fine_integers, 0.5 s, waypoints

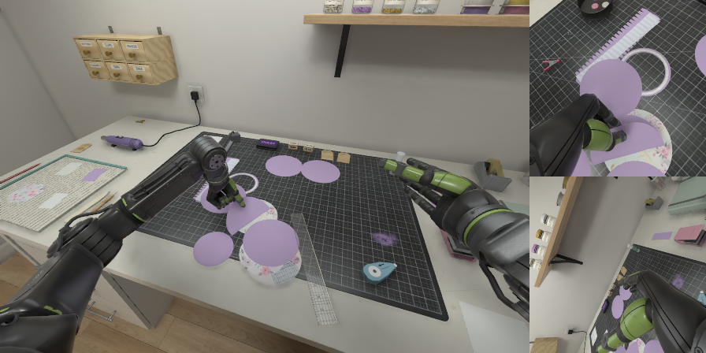R 468 -103 301, 61 79 0, 73 -56 -38, 96, tips 15 -12 123, 21 106 124, 4 106 125, -13 107 122, -28 104 102. L 543 243 39, 10 -59 -80, -30 -79 54, 0, tips 15 -40 125, 16 -53 126, 7 -44 70, -10 -40 62, -21 -39 56. Camera 105 26 512, 76 24 -61, 30 -95 0
46751,-10268,30146,-17019,-4519,-14020,9600,1495,-1202,12307,2111,10563,12425,395,10632,12533,-1254,10667,12163,-2815,10435,10223,54293,24345,3948,24998,-3416,2484,0,1495,-3959,12522,1637,-5261,12594,652,-4358,7000,-986,-4027,6231,-2073,-3915,5622

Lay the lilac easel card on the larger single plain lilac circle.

46751,-10266,30148,-17012,-4522,-14029,9600,1492,-1200,12307,2112,10562,12425,393,10631,12533,-1256,10666,12164,-2816,10434,10224,53761,23490,10383,25000,-3415,2486,0,1689,-6000,11723,2033,-3225,11725,653,-4364,6419,-968,-4105,5686,-2059,-3921,5299
